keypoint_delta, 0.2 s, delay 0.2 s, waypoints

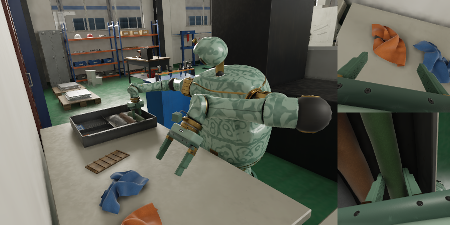R -268 543 1528, 0 100 0, 83 0 55, 37. L -24 375 606, -57 75 -35, -53 0 85, 105. Base. Camera 570, -2 32 95, 100 7 0

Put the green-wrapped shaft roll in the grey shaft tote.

R502502501489498494501500502 L501501500499498499498498499 B500500500
